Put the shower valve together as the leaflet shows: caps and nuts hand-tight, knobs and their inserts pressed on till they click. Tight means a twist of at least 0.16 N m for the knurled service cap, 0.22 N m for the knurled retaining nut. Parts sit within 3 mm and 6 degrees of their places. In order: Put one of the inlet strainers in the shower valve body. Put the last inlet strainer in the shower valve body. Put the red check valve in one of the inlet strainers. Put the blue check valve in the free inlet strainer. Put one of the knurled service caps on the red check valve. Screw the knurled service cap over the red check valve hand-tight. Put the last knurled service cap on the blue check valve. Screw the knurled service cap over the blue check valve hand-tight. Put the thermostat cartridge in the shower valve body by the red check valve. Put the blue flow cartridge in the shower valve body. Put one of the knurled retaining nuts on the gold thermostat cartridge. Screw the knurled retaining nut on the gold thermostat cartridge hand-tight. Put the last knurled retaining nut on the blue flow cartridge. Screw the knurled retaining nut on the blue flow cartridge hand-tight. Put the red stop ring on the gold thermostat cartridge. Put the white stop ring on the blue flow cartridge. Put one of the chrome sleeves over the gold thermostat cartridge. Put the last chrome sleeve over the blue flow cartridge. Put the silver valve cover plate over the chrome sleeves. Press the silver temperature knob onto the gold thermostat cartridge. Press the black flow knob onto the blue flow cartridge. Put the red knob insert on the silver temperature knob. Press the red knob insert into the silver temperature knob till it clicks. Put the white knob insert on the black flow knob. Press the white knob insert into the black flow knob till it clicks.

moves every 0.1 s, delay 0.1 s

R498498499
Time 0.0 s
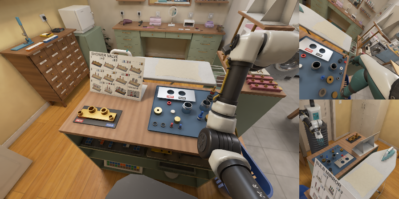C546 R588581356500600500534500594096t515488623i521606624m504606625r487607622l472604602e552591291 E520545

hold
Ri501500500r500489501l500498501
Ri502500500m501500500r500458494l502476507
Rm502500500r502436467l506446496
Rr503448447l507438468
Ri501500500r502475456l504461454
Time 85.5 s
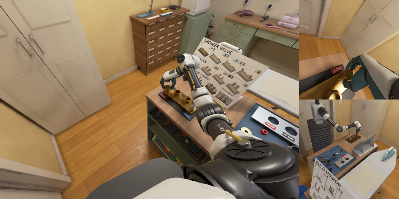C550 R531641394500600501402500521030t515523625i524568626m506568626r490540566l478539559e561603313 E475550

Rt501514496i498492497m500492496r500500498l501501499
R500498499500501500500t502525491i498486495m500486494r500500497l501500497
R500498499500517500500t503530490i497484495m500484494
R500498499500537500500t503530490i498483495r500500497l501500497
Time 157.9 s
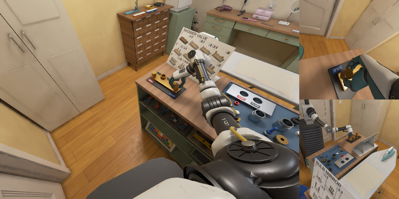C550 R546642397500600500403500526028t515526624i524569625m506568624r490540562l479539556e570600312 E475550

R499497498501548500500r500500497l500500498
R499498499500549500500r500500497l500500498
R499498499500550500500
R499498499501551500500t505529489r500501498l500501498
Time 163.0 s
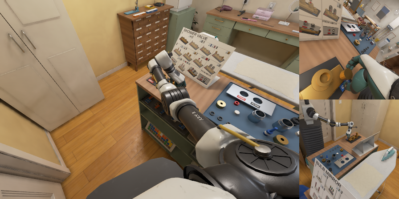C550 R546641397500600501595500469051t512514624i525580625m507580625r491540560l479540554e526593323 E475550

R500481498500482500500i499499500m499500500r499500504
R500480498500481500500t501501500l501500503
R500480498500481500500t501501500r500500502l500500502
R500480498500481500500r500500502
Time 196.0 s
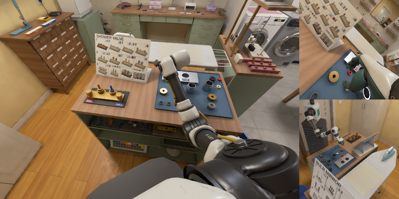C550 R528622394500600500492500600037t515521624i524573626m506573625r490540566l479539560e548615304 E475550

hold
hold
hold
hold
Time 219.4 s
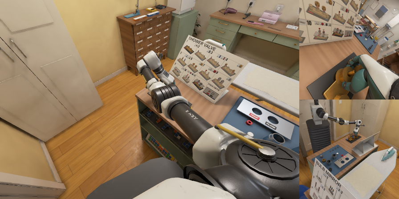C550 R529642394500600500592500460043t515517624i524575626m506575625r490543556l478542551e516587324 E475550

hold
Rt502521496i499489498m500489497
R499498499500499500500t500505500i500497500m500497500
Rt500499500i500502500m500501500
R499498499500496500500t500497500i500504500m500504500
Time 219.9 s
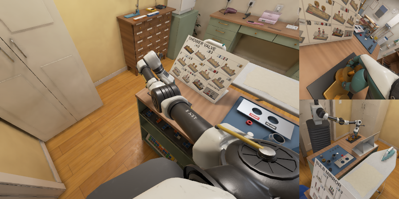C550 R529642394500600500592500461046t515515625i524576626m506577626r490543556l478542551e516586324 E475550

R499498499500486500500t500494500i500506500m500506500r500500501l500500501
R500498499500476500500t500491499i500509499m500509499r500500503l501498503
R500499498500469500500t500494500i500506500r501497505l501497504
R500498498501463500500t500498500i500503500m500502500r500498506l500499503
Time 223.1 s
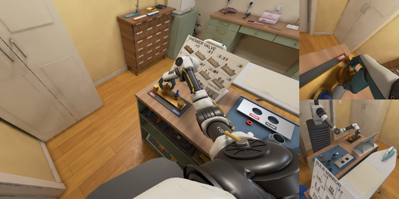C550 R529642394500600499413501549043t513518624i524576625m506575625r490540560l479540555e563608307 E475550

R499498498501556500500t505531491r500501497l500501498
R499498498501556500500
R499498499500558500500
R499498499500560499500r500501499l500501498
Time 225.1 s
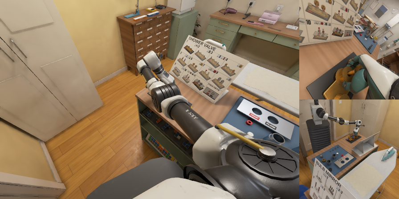C550 R529642394500600500592500460043t513517624i524575625m505575625r490542556l478542551e516586324 E475550

R499497500500499500500t502510499i500495500m500495499
Rt500499500i500501500m500501500
R499498500501497500500t500497500i500503500m500503500
R499498500501487500500t500495500i500505500m500504500
R499498499500476500500t501491500i500510500m501509500r500498503l500499501
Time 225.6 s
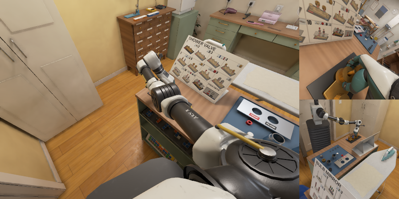C550 R529642394500600500593500463048t513515624i524578626m505578626r490542556l478542551e516589323 E475550

R499498498500469500500t501493500i500507500m501509500r500498506l501498505
R500498497500464500500t501497500i500503500m501505500r500500505l500498504
R500498498500456500500m501500500r500500503l501498504
R500499498500448500500t501501500r500500502l500499504
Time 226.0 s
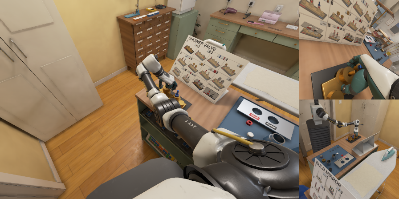C550 R529642394500600500600500507063t514508624i524585626m506586626r490541561l478540555e521606312 E475550

R500498498501444500500r500500502l501500504
R500498498501442500500r500500502
R500498499501441500500r500500502
R500498499500441500500r500500502l500500501
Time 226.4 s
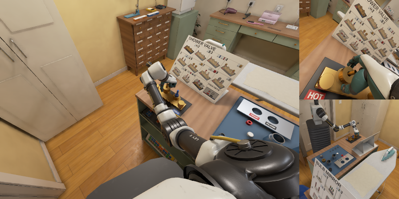C550 R530642394500600500568500574061t515509624i524585626m507585626r490541564l479539559e532619300 E475550

R500498499500440500500
R499498499500441501500r500500501
R499498499500441501500
R499497499500441501500
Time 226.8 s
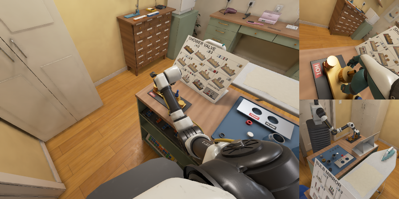C550 R529642394501600499494501600061t515509624i524585626m507585626r490541565l478539560e552620297 E475550

R500497499500442501500
R500497499500443502500
R500497500500445502500
R500497500499446502500
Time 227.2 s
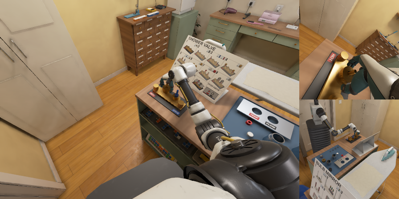C550 R529643394501600500425501566061t515509624i524585626m507585626r490541566l478539560e563610305 E475550

R500497500499449501500
R499497500499451501500
R498497499500460501500t500511500i500490500m500489500
R497497497500476501500t500512500i500489500m500488500
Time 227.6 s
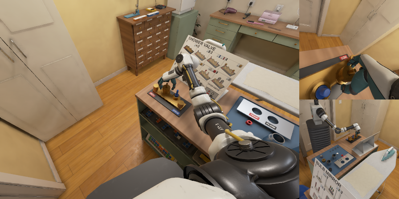C550 R530642394500600500400500504059t515509624i524585626m506581626r490541566l478539560e554599319 E475550

R498497496500490500500t500512500i500489500m500495500
Rt500499500i500499499
R501498498500499500500t501510499i499495499m500495498r500500499l501500499
R500498498500499500500t503522496i498489498m500488496r500500497l501500497
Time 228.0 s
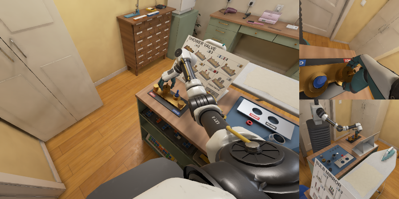C550 R529642394500600500401500489047t514515625i524577626m506576626r490541566l478539560e553597321 E475550

R500498498500507500500t504532492i498483497m500483495
R500498498500524499500m500484495r500500497
R501498498500539499500t504532491i498482497m500482495r500500497l501500497
R501498497500548500500i498482496
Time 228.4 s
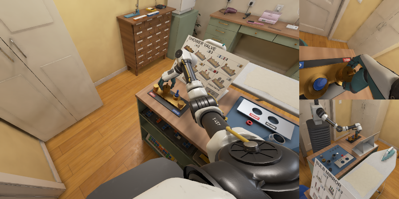C550 R529642394500600500400500508043t514517624i524576625m506575625r490540562l479539557e559603314 E475550

R500498498500552501500r500500497
R499498498500554500500m499482494r500501497l500500498
R499498498500555500500
R499498498500556500500
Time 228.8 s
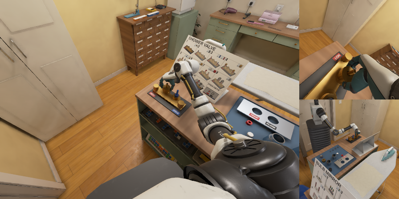C550 R529642394500600499429500570043t514518624i524576626m506575626r490541559l479539554e563613302 E475550

R499498498500558500500t504531491i498483496m500483494r500501498l500501498
R498498498500560499500
R498498498500561499500
R498498499500561499500r499501499l500501499
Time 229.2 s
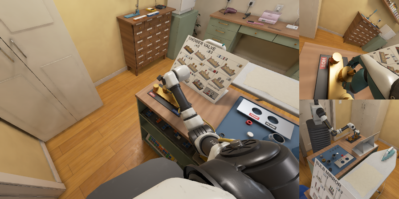C550 R529642394499600500499500600043t514517624i524576625m506574625r490542557l479540552e546621296 E475550

R498498499500560499500
R498498499499561499500
R498498499499560499500
R498498500500559499500
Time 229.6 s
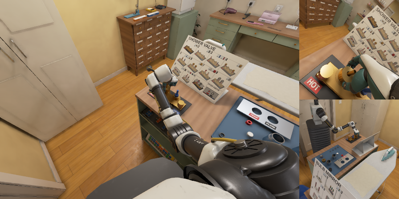C550 R530642394499600500572501569043t514517624i524575625m506574625r490542556l478541551e528616303 E475550

R498498500500558499500
R498498500500554499500
R498498500499544499500t507533491l500501500
R498498500499536500500
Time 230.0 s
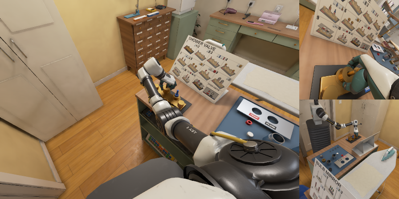C550 R530643394500600500600500502043t512517624i524575625m506574625r490542556l478541551e519601316 E475550

R498498500500531500500
R499497500500527500500
R499497500500517500500
hold
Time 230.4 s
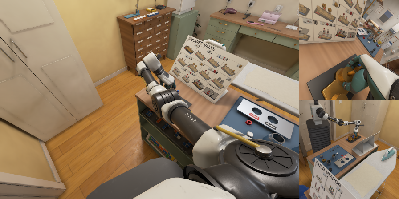C550 R530643394500600499593500463043t513517624i524575625m506574625r489543556l478542551e516586325 E475550

hold
Rt508533491r500501500
Rt507530492i498485497m500485495
Rt503514498i499493499m500493498
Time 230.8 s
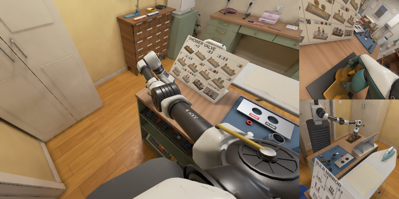C550 R530643394500600499592500461043t513517624i524575625m506574625r490543556l478542551e516586325 E475550

Rt499500500i500501500m500501500r500499500
R499498501501499500500t499497500i500502500m500502500
R499498500501498500500t500495500i500504500m500504500
R499498500500490500500t502490500i500509500m500509500r500499502l500499501
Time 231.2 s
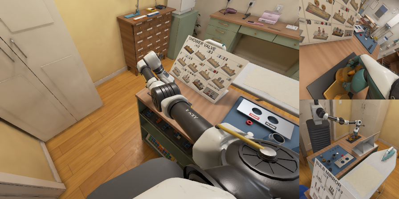C550 R530643394500600500592500461048t512515624i524578625m506577625r490542556l478542551e516586325 E475550

R499498499500479500500t502493500i500509500m500509500r500499504l501498505
R500498498500471500500t502497500i500504500m500506500l501499503
R500498497501466500500m500501500r500499506l501499505
R499498497501459500500l500500503
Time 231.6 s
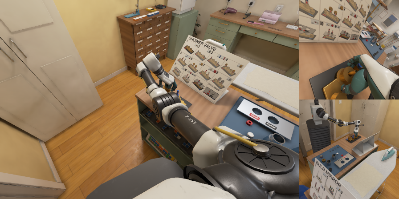C550 R530643394500600500599500489063t514508624i524586625m506586625r490541560l478540555e519600316 E475550

R499499498500450500500t500501500i500499500r500499505
R500498498500445500500t500501500r500500502l500500502
R501497499501442500500r500500502
R500498498501441500500
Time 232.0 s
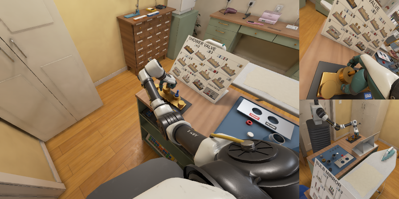C550 R530643394499600499579501562061t515509624i524585625m506585626r490540565l478540558e528616303 E475550

R500498499501441500500
R499498499500440500500l501499501
R499498499500441500500
R499498499500441501500
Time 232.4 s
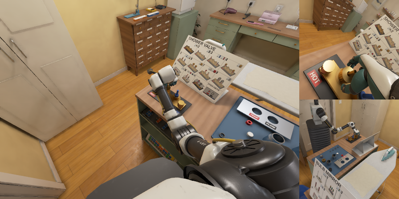C550 R529643394501600499519501598061t515509624i524585625m506585626r490540566l478539559e545621297 E475550

R500498499500441501500
R500497499500442501500
R500497499500443502500
R500497500500444502500
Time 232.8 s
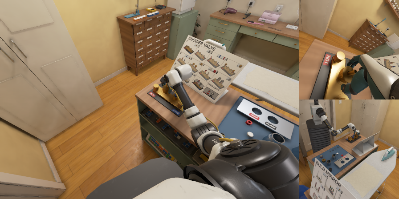C550 R529643394502600500444501583061t515509624i524585625m506585626r490540566l479539560e562614301 E475550

R500497500500445502500
R499497500500447501500
R500497500499450501500
R499497499499455501500t500507500i500493500m500493500
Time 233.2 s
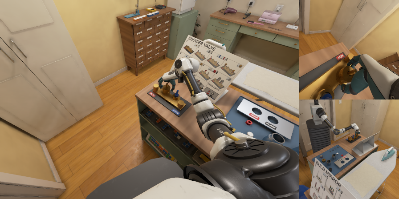C550 R529643394501600501403501524060t515509624i524585625m506584625r490540566l479539560e558603315 E475550

R498497497499471501500t500512500i500488500m501488500
R497497496500486500500t500512500i500488500m501489500
Rt500509500i500501500m501495500
R501498497500499500500t501507499i500498499m500498498
